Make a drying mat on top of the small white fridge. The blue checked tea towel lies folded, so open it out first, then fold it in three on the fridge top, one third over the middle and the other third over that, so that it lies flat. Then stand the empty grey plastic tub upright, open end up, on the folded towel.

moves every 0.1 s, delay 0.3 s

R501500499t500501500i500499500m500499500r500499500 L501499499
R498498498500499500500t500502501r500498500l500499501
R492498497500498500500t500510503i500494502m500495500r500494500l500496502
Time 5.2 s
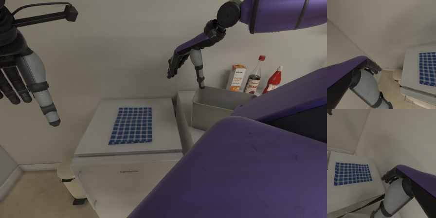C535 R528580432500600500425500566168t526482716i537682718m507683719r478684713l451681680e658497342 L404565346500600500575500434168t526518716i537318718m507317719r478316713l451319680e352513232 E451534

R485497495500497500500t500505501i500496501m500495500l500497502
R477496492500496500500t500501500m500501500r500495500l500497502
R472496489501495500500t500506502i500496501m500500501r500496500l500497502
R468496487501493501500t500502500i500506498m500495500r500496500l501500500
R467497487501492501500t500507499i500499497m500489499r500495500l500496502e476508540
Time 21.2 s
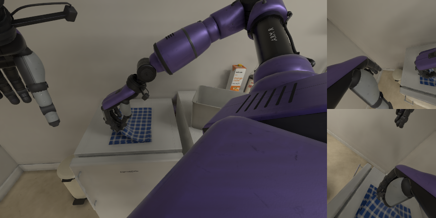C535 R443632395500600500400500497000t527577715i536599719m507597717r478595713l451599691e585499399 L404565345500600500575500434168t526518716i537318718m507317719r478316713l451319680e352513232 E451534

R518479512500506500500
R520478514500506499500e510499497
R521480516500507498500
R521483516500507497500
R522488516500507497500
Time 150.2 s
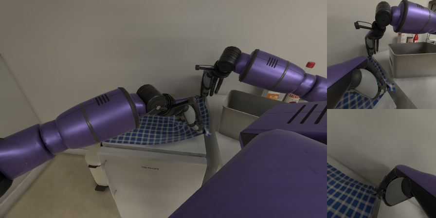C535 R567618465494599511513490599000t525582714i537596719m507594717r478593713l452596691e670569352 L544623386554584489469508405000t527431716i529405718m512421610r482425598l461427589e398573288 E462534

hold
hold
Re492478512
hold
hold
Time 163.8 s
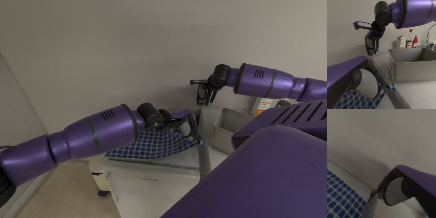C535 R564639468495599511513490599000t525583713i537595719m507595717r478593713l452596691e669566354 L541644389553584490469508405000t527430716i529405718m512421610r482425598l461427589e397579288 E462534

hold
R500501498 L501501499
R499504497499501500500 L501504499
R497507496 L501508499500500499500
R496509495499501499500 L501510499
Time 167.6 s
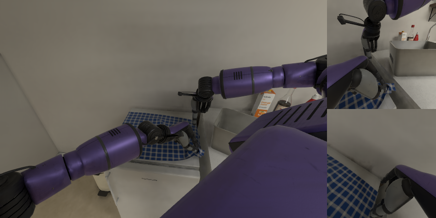C535 R556660461500600500521500598096t526499720i529666722m510576637r483566629l465563624e654546370 L544665392559580488469509405000t527430716i529405718m512421610r482425598l461427589e403596285 E462534

Rr500500496l500500497
Rl501500497
Rl501501497
Rl500501498
Rl500501498
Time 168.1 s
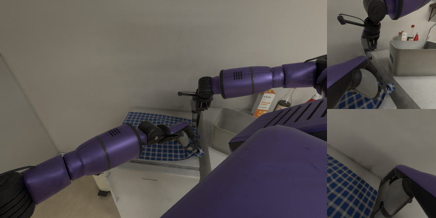C535 R556660461500600500521500598120t527481716i527678719m511576631r483570616l463567607e654546370 L544665392559580488469509405000t527431716i529405718m512421610r482425598l461427589e403596285 E462534

hold
hold
hold
hold
hold
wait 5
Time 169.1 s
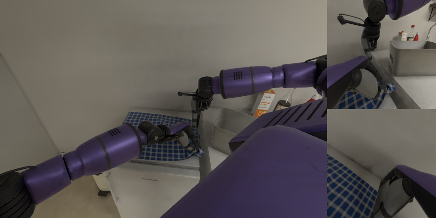C535 R556660461500600500521500598120t527481716i527678719m511576631r483570615l463568605e654546370 L544665392559580488469509405000t527431716i529405718m512421610r482425598l461427589e403596285 E462534

hold
hold
hold
hold
hold
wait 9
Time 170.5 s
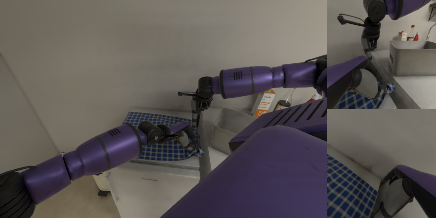C535 R556660461500600500521500598120t527481716i527678719m511576631r483570615l463568605e654546370 L544665392559580488469509405000t527431716i529405718m512421610r482425598l461427589e403596285 E462534

R502502498t500507502i500497501m500500499
R502506497t500513503i500491502m500500497r500501498l500501498
R502508497t500508501i500496500m500500499r500500501l501500500
R502507497t499510499i499492499m500500501r500500501l501500500
R501506497t499508499i499491499
R501506498t500511500i500489500
R501506498t500513500i500488500
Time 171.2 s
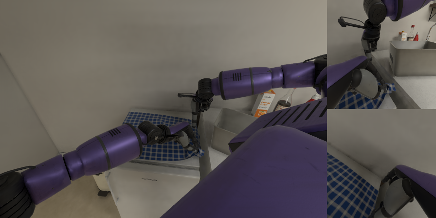C535 R556663460500600500521500598105t527492718i527671720m511576629r483570615l463568604e653545371 L544665392559580488469509405000t527431716i529405718m512421610r482425598l461427589e403596285 E462534

R502506498t500512500i500488500
R503506498t500511500i500489500
R503506499t500511500i500488500
R502507499t500510500i500488500
R502507499t500510500i500488500
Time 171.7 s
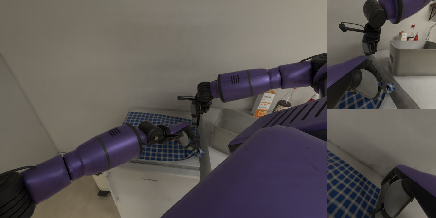C535 R555667460500600500521500598078t526510718i526653719m511577630r483570616l463568604e652545372 L544665392559580488469509405000t527431716i529405718m512421610r482425598l461427589e403596285 E462534

R502507498t500510500i500495500e478484516
R502505498t500499500i500498500
R502502499t500507499i501489499m500500497r500501497l500500498
Rt500502500i500498500m500499500r499500500l500500501
Rt500504500i500501500m500500501r500500501l500500501
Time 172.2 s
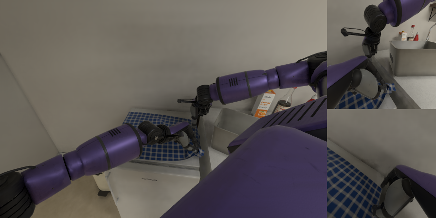C535 R556672460500600500521500598053t526526718i526635720m511577630r483570616l463568604e650544374 L544665392559580488469509405000t527431716i529405718m512421610r482425598l461427589e403596285 E462534

hold
hold
hold
R501500499
R501502499
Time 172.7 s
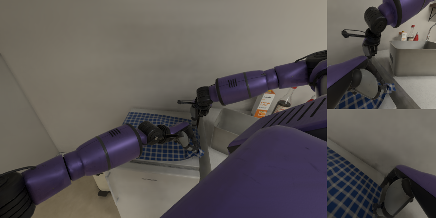C535 R556673460500600500521500598048t526530717i526633719m511576630r483571616l462568604e649543374 L544665392559580488469509405000t527431716i529405718m512421610r482425598l461427589e404596285 E462534

R501503499
R502502499
R502502499
R502502498
R502503498e477485515
R502503499
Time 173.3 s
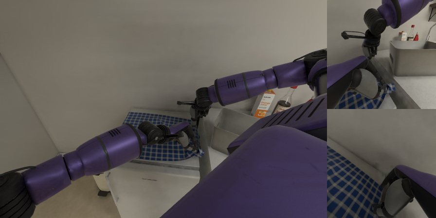C535 R555674460500600500521500598048t526530717i526633719m511576630r483571616l462568605e648543375 L544665392559580488469509405000t527431716i529405718m512421610r482425598l461427589e404596285 E462534

R502502499500500500500e475482516
R501502498
R501499499e482494512 L501499498
hold
hold
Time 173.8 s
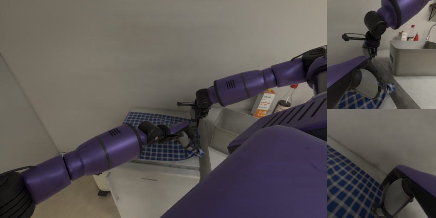C535 R555677460500600500521500598048t526530717i526633719m511576630r483571616l462568605e645540377 L544666392559580488469509405000t527431716i529405718m512421610r482425598l461427589e404596285 E462534

hold
hold
hold
hold
hold
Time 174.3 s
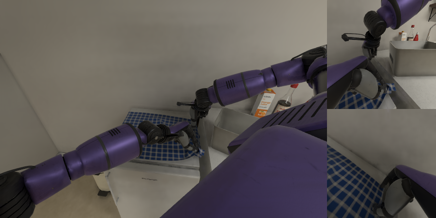C535 R555675460500600500521500598048t526530717i527633719m511576630r483571616l462568605e646540376 L544665392559580488469509405000t527431716i529405718m512421610r482425598l461427589e403595285 E462534

R503500498
R503501499i499500500
hold
Ri499500501
R503502499
R503502498t500502500i500499500
R503502498t500508499i501493499m500500498r500500498l501500498
Rt501514499i502487498m500499494r500500495l501501495
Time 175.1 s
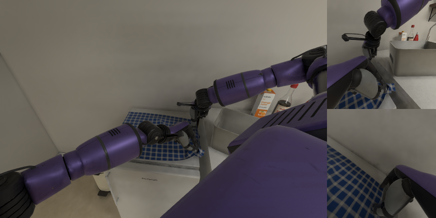C535 R555675460500600501521499598048t526530717i526632720m511576630r483571616l462568605e646540376 L544665392559580488469509405000t527431716i529405718m512421610r482425598l461427589e403595285 E462534

Rt501519497i502481497r500500495
Rt501519497i502481497m500500494r500500495l501501496
Rt501511499i501489499m500500494r500501495l501501496
R502501499t500503501i499498501m500500494r500501495l501501496
Rt500498502m500500495r499501495l501501496
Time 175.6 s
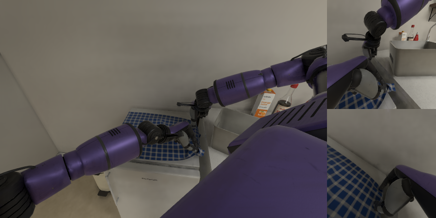C535 R555676460500600501521499598027t527544716i528619718m511575625r483570611l463569600e646540376 L544665392559580488469509405000t527431716i529405718m512421610r482425598l461427589e403595285 E462534

Ri499503501m500500495r499501495l500501496
R503502498t500497501i499503501m500501495r499501495l500501496
Rt500496501m500501498r500501498
Rt500493502i499506502m500500503r500500503l501499502
R503502499t499488502i499511502m500500508r500499507l501498507
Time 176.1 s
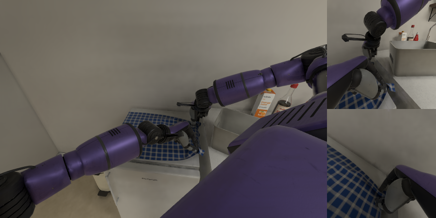C535 R555676460500600500521500598011t527555716i528609717m511576615r483571603l463571593e646540377 L544665392559580488469509405000t527431716i529405718m512421610r482425598l461427589e403595285 E462534

Rt499485502i499514502m499500515r500499513l502496508
Rt500487501i499512501l501496506
R504502498t500489501i499510501m500501508r500501505l500498504
Ri499508501r500500502l500500503
Rt500494500l500501502
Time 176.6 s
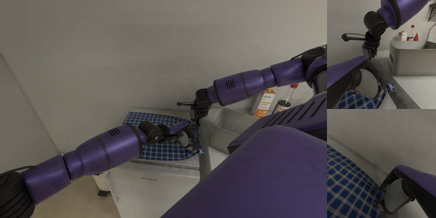C535 R555676460500600500521500598024t526546717i527618719m511576622r483570609l463569598e646540377 L544665392559580488469509405000t527431716i529405718m512421610r482425598l461427589e403595285 E462534

Rt499500500i499503500l500501502
R503502499t500508499i500496499m500500498r500500499l500501500
R503502499499500500500t501517498i501488498m500499494r500500495l501501497
Rt502524495i502479496l501501495
Rt502524494i503477495m500500494r500500495l501501496
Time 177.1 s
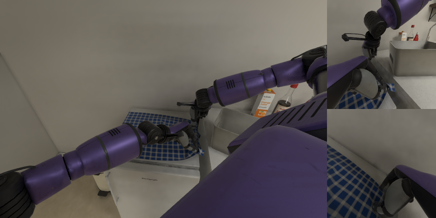C535 R555676460500600500521500598038t526537718i526626719m511577630r483570616l463568604e646540376 L544665392559580488469509405000t526431716i529405718m512421610r482425598l461427589e403595285 E462534

Rt501513497i501487497m500500494r500500495l501501496
Rt500500501i500499501m500500494r500501495l501501496
R503500499t499494503i498506503m500500495r500501495l501501496
R503501499t499493503i499506503m500500495r499501495l500501496
Ri498507502m500500495r499501495l500501496
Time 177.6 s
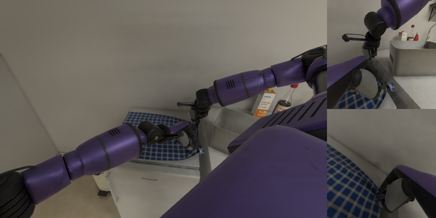C535 R555676460499600500521501598000t528566712i529602714m512576621r483570609l463569598e646540376 L544665392559580488469509405000t526431716i529405718m512421610r482425598l461427589e403595285 E462534

R503502499t500496502i499506502m500501497
Rt500494502i499507502m499500503r500500502l501499502
Rt499489502i498510502m499500512l501498507
Rt499486502i498512502m499499510r500499511l501498512
Rt499487502i498511502m500500506r500499507l500499509
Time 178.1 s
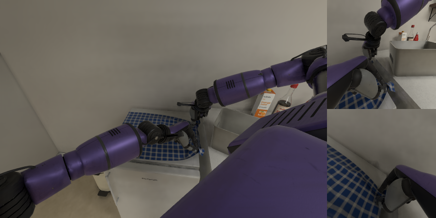C535 R555676460499600500521500598006t527559716i528606717m512576613r483571601l463571591e646540376 L544665392559580488469509405000t526431716i529405718m512421610r482425598l461427589e403595285 E462534

R504502499t500490501i499509502m500500504
Rt500491501i499508502m500500504r500500504l500500502
Ri499508502m500500504
Rt500501500i499504501m500501504
R503502499t501509499i500497499m500501501r500501500l501500498
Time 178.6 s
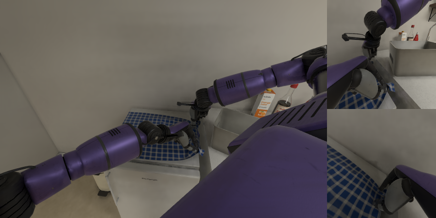C535 R555676460499600500521500598023t526546717i527616719m511575624r483570611l463569603e647541376 L544665392559580488469509405000t526431716i529405718m512421610r482425598l461427589e403596285 E462534

Rt501515498i501490498m500501496r500501495l501500495
Rt502518496i502485496m500499494r500500495
Rt501517496i502483496m500500494r500500495l501501496
R503501498t501514496i501487496m500500494r499501495l501501496
Rt500506499i500494499m500500495r499501495l501501496
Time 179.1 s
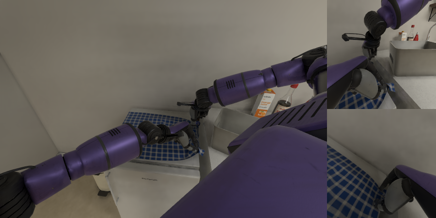C535 R555676460499600500521500598019t527550717i527615718m511576627r483571613l463569602e646540376 L544665392559580488469509405000t526431716i529405718m512421610r482425598l461427589e403595285 E462534

R502500499t499499501i499501501m500500495r500501495l501501496
R502500499t499494503i499505503m500500495r500501495l500501496
R502501499t499493503i498506503m500501495r500501495l500501496
R503502499t500493503i499506503m500501496r499501496l500501497
Rt500495502i499506502m499502499r499503498l500501499
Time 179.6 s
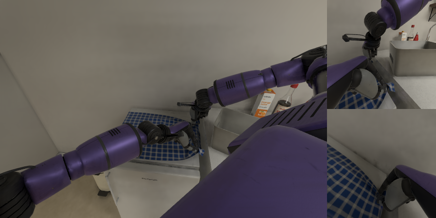C535 R555676460499600500521501598000t527567713i529598715m512575616r483571604l463571594e646540377 L544665392559580488469509405000t526431716i529405718m512421610r482425598l461427589e403595285 E462534

Rt500495502i499506502m499501501r499502501
R503503498t500494502i499507502m500500504r500499503l501499503
Rt499490502i498510502m500499513r500498511l502496506
R504502498t499488502i498511502m500499509r500498508l501498507
Rt499489502i498510502m500500505r500499505l500499505
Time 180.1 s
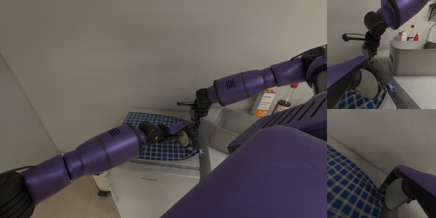C535 R555676460499600500521501598000t527563716i528601717m511577613r482573601l462572591e646540377 L544665392559580488469509405000t526431716i529405718m512421610r482425598l461427589e403595285 E462534

Rt500491501i498508502m500500504r500500504l500499503
Rt500493501i498507502l500500503
Rt500494501i498508502m499500504r500500504l501500503
R504502499t500501500i499504501m499501504r500499503l501500504
Rt500506499i500498499m499501502r500500501l501500501
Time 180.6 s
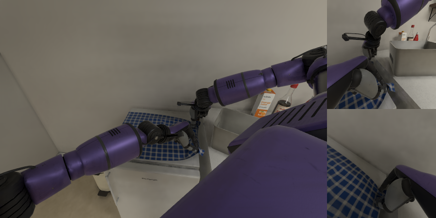C535 R555676460499600500521501598014t526553717i527609719m512576624r483571611l462569600e647541376 L544665392559580488469509405000t526431716i529405718m512421610r482425598l461427589e403596285 E462534

Rt501511498i501493498m500500496r500500495l500501496
Rt501512498i501490498m500499494l501501495
Rt501513497i502487497m500500494r500500495l501501496
Rt502519494i503482494m500500494r500501495l501501496
Rt501516495i502484495m500500495r500501495l501501496
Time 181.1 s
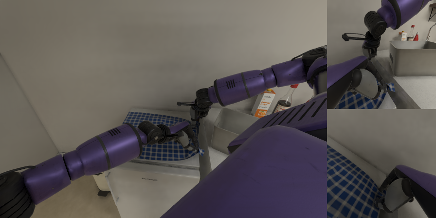C535 R555676460499600500521500598008t527557716i527607718m511576625r483571611l463569600e647541376 L544665392559580488469509405000t526431716i529405718m512421610r482425598l461427589e403595285 E462534

R502500499t501510497i501491497m500500495r500501495l500501496
Ri501493498m500500495r500501495l500501496
R502501499t500506499i500496500m500500495r499501495l500501496
Rt500502500i500499501m500501495r499501496l500501497
R502502499t500499501i500502501r499502497l500501497
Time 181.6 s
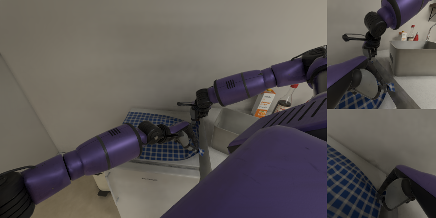C535 R555676460499600499521501598000t528569714i529594715m511576617r483571605l463571594e646540376 L544665392559580488469509405000t526431716i529405718m512421610r482425598l461427589e403595285 E462534

Ri500503501m500501498l500501499
R503502498t500497501i499505502m500500504r500500503l501499503
Rt499493503i498510503m499499519r500497517l501496515
Rt500498502i499505502m499499516r500498514l501496512
Rt500504499i500499500m500500504r500501503l501499503
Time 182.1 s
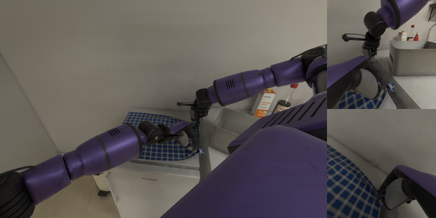C535 R555676460500600499521501598000t527568715i529595716m511577611r482573599l462573589e646540377 L544665392559580488469509405000t526431716i529405718m512421610r482425598l461427589e403595285 E462534

Rt500507498i500495499m500500494r500500495l501501496
R504502499t501507498i501494498r500500495l502501496
Rt501509498i501493498m500500495r500501495l501501496
R503502498t501513496i502489496m500500495r500501495l501501496
Rt502521493i503481493m500500495r500501495l500501496
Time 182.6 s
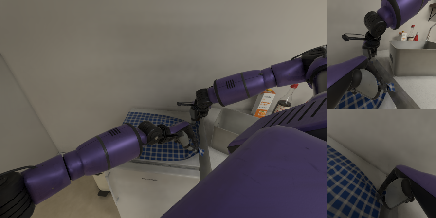C535 R555676460499600500521500598000t527569715i529596717m511576623r483571609l463569599e646540376 L544665392559580488469509405000t526431716i529405718m512421610r482425598l461427589e403595285 E462534

Rt502522492i503479492m500500495r500501495l500501496
Rt503524491i504478491m500500495l500501497
Ri504477491m500501495r499502497l500501497
Rt503525491m500502496r499502498l500502498
Rr499502498
